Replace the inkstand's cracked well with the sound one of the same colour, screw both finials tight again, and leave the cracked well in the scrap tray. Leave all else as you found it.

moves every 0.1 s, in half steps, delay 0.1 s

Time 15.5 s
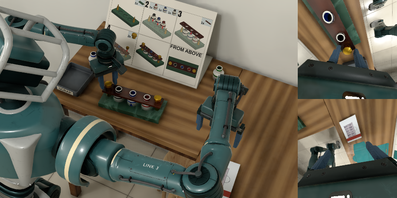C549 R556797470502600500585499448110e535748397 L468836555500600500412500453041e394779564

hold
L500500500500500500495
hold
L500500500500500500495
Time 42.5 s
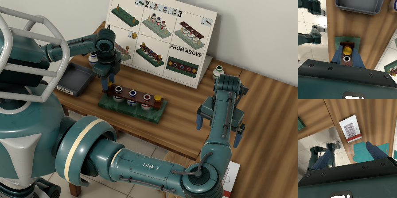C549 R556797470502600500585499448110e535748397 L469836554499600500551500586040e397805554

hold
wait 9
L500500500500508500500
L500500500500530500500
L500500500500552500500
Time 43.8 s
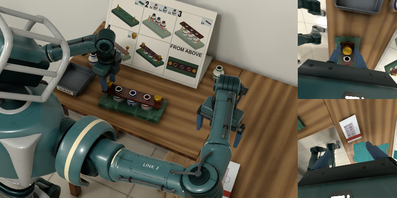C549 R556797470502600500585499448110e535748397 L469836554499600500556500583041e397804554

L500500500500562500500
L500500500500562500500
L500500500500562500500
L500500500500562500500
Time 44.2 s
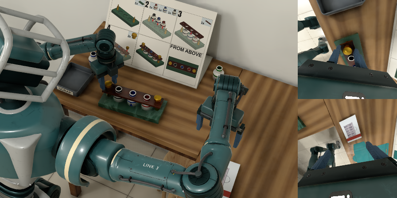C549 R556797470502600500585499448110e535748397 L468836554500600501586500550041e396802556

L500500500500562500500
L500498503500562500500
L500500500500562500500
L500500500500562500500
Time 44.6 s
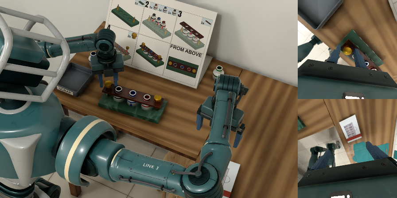C549 R556797470502600500585499448110e535748397 L468836554500600501600500506041e395799558

L500500500500564500500
L500500500500562500500
L500500500500562500500
L500500500500562500500
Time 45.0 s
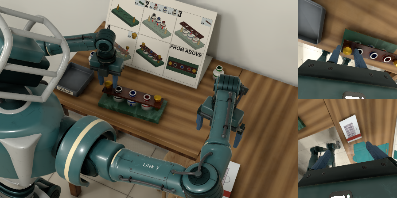C549 R556797470502600500585499448110e535748397 L468836554500600501592500461041e395797559

L500500500500562500500
L500500500500562500500
L500500500500562500500
L500500500500562500500
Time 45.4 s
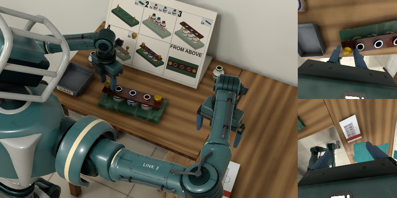C549 R556797470502600500585499448110e535748397 L468836555501600501565500424041e394795560

L500500500500562500500
L500500500500562500500
L500500500500562500500
L500500500500562500500
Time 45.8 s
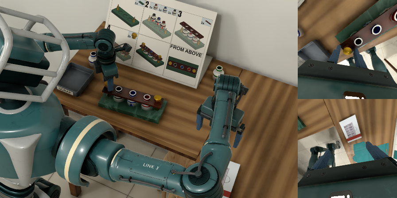C549 R556797470502600500585499448110e535748397 L468836555501600500524500403041e394793561

L500500500501564501500
L500500500501564501500
L501500499500562500500
L500500500500560500500
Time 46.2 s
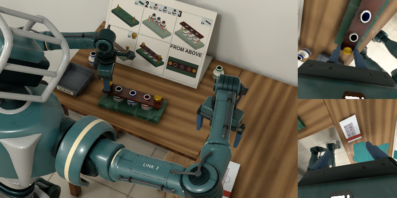C549 R556797470502600500585499448110e535748397 L468836555501600500477501403041e394791561

L499500501500554500500
L500500500500532500500
hold
hold
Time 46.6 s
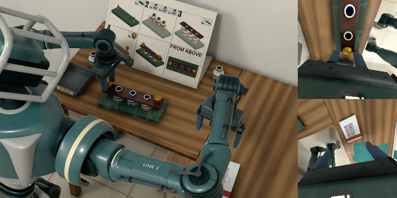C549 R556797470502600500585499448110e535748397 L468836555501600500448500414041e394791562

hold
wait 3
L500500500500500500497
hold
L500500500500500500497
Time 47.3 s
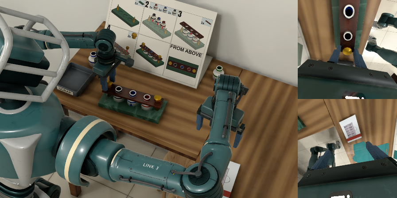C549 R556797470502600500585499448110e535748397 L468836555501600500448500414038e394791562

L500500500500500500497
L499500501500500500497
L499500501500500500497
L500500500500500500497
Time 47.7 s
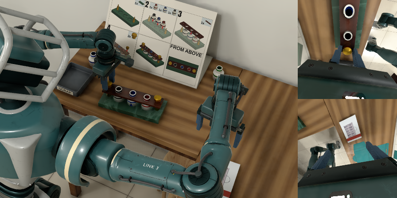C549 R556797470502600500585499448110e535748397 L468836555501600500448501414032e394790562

L501500499500500500497
L500500500500500500497
L500500500500500500497
L500500500500500500497
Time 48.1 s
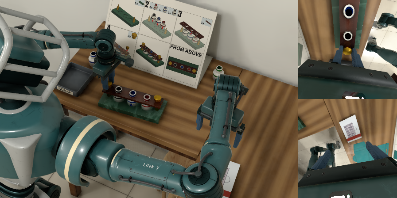C549 R556797470502600500585499448110e535748397 L468836555501600500448501414026e394791562

L500500500500500500497
L500500500500500500497
L500500500500500500497
L500500500500500500497
L500500500500500500497
hold
hold
hold
L500500500500500500497
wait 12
L500500500500490500500
L500500500500460500500
L500498500500434500500
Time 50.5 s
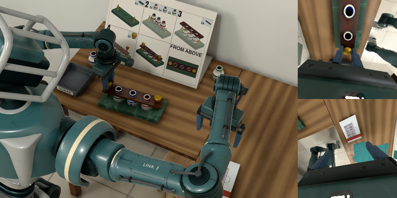C549 R556797470502600500585499448110e535748397 L468836555501600500454501411026e394791561

L500498500500422500500
L500498500500420500500
L500498500500418500500
L500498500500420500500
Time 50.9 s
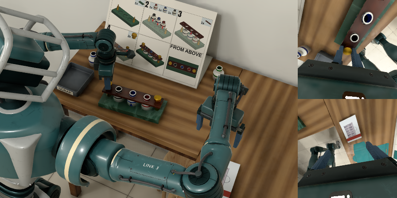C549 R556797470502600500585499448110e535748397 L468836555500600501518500402026e394794560

L500498500500420500500
L500498500500420500500
L500498500500420500500
L500498500500420500500
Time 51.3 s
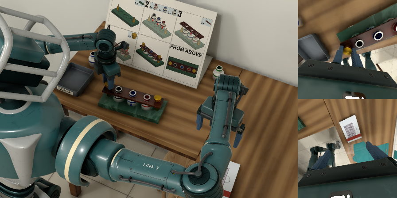C549 R556797470502600500585499448110e535748397 L468836555500600501564501423026e395798558

L501498501500418500500
L501498501501420499500
L500498500501420499500
L500500500500420500500
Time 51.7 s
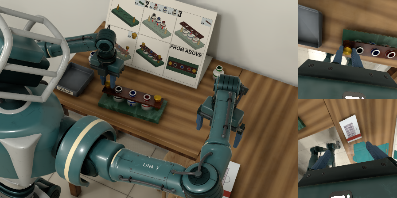C549 R556797470502600500585499448110e535748397 L468836554500600501596501473026e396802556

L500500500499418499500
L500500500500420500500
L500500500500420500500
L500500500500420500500
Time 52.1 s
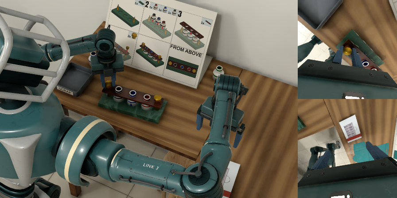C549 R556797470502600500585499448110e535748397 L468836554499600501595500532026e397806553

L500500500500420500500
L500500500500418500500
L500500500500428500500
L500500500500460500500
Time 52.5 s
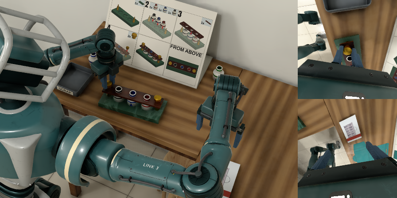C549 R556797470502600500585499448110e535748397 L469836554499600500561500579026e399810550

hold
L500500500500498500500
hold
hold
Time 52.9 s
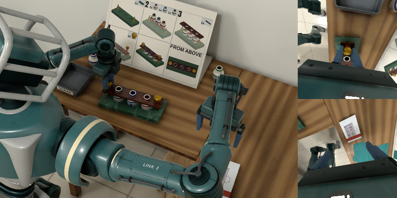C549 R556797470502600500585499448110e535748397 L469836554499600500551500586026e399810549

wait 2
L500498500
hold
L500496500e498492507
hold
L500500500
hold
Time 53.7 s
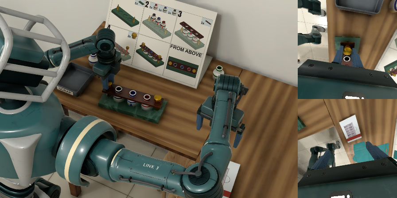C549 R556797470502600500585499448110e535748397 L469836554499600500552500586026e399810550

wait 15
L500500500500500500515
hold
hold
hold
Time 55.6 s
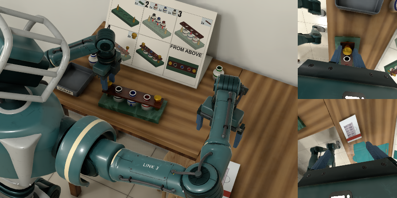C549 R556797470502600500585499448110e535748397 L469836554499600500552500586041e399810550

hold
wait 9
L500500500500508500500
L500500500500530500500
L500500500500552500500
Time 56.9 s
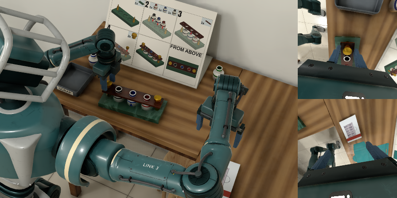C549 R556797470502600500585499448110e535748397 L469836554499600500556500583041e399809551

L500500500500562500500
L500500500500562500500
L500500500500562500500
L500500500500562500500
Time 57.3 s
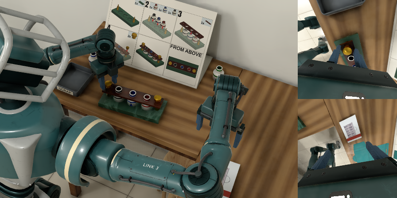C549 R556797470502600500585499448110e535748397 L468836554499600500586500551041e398806553

L500500500500562500500
L499500501500562500500
L499500501500564500500
L500500500500562500500
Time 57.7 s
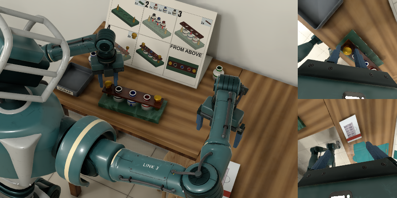C549 R556797470502600500585499448110e535748397 L468836554500600501600500506041e396804555

L501500499500562500500
L500500500500562500500
L500500500500562500500
L500500500500562500500
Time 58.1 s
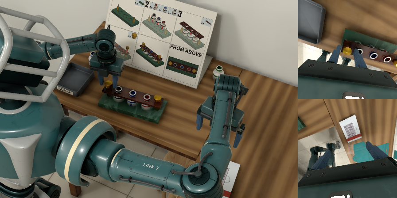C549 R556797470502600500585499448110e535748397 L468836554500600501592500461041e396801557

L501498501500562500500
L500500500500562500500
L500500500500562500500
L500500500500562500500
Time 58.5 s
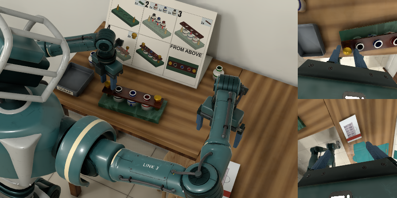C549 R556797470502600500585499448110e535748397 L468836555501600501565500424041e395799558

L500500500500562500500
L500500500500564500500
L500500500500564500500
L500500500500562500500
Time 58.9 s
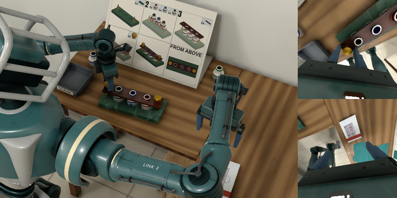C549 R556797470502600500585499448110e535748397 L468836555501600501523500403041e394796559

L500500500501562501500
L500500500501562501500
L500500500500562500500
L499500501500562500500
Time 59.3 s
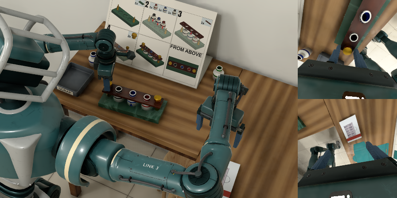C549 R556797470502600500585499448110e535748397 L468836555501600501477501403041e394794560

L500500500500554500500
L500500500500530500500
L500500500500510500500
hold
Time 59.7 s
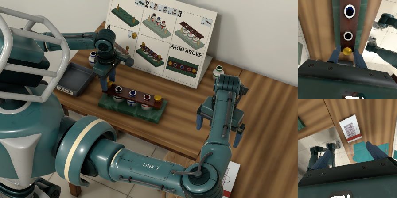C549 R556797470502600500585499448110e535748397 L468836555501600500449501414041e394793561

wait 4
L500500500500500500497
hold
L500500500500500500497
L500500500500500500497
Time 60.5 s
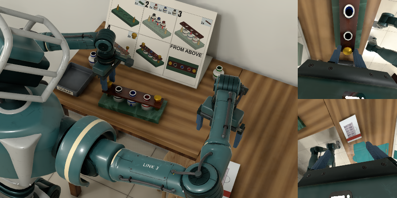C549 R556797470502600500585499448110e535748397 L468836555501600500448501414036e394793561

L500500500500500500497
L500500500500500500497
L500500500500500500497
L500500500500500500497
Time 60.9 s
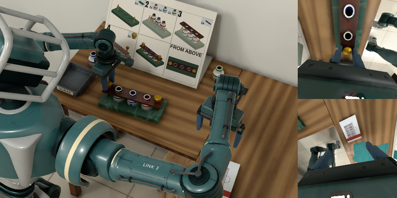C549 R556797470502600500585499448110e535748397 L468836555501600500448501414030e394793561

L500500500500500500497
L500500500500500500497
L500500500500500500497
L500500500500500500497
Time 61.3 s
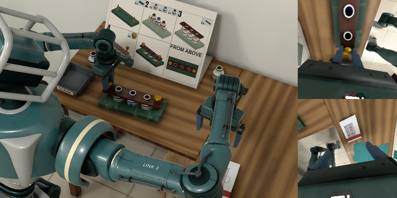C549 R556797470502600500585499448110e535748397 L468836555501600500448501414026e394793561

L500500500500500500497
L500500500500500500497
L500500500500500500497
hold
L500500500500500500497
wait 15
L500500500500490500500
L500500500500460500500
L500500500500432500500
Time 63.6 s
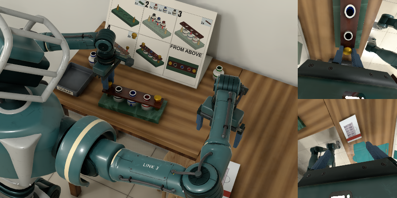C549 R556797470502600500585499448110e535748397 L468836555501600501466501406026e394794560

L500500500500422500500
L500500500500420500500
L500500500500420500500
L500500500500418500500
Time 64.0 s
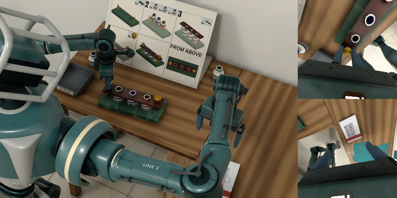C549 R556797470502600500585499448110e535748397 L468836555500600501517501401026e395797559

L500500500500418500500
L500500500500420500500
L501500501500420500500
L501500501500420500500
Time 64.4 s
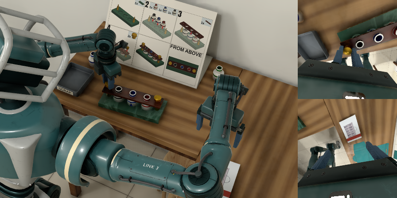C549 R556797470502600500585499448110e535748397 L468836554500600501570501428026e396801557

L500500500500418500500
L500500500501420499500
L500500500501420499500
L500500500500420500500
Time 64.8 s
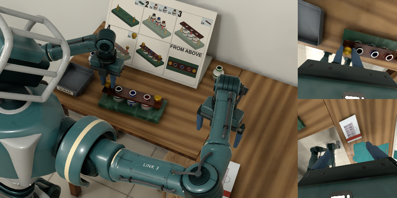C549 R556797470502600500585499448110e535748397 L468836554500600501598501480026e397805554

L500500500499418499500
L500500500499420499500
L500500500500420500500
L500500500500420500500
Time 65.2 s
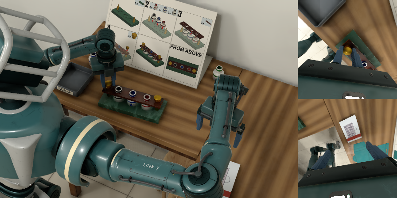C549 R556797470502600500585499448110e535748397 L468836554500600500592500538026e399809550

L500500500500418500500
L500500500500420500500
L500500500500430500500
L500500500500458500500
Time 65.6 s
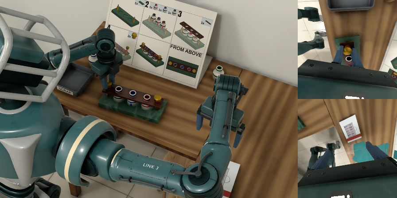C549 R556797470502600500585499448110e535748397 L469836554499600500557500582026e400811548

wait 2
L500500500500500500500
hold
Le497494505
L500498500
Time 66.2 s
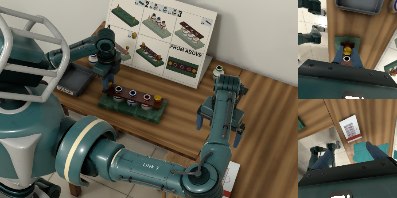C549 R556797470502600500585499448110e535748397 L469836554499600500551500586026e399811549

Le495490510
L500500500e500500500
hold
hold
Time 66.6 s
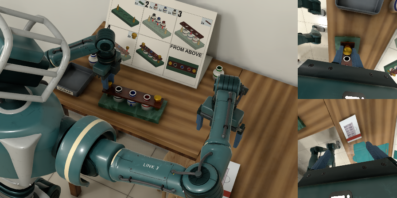C549 R556797470502600500585499448110e535748397 L469836554499600500551500586026e399811549

hold
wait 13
L500500500500500500515
hold
hold
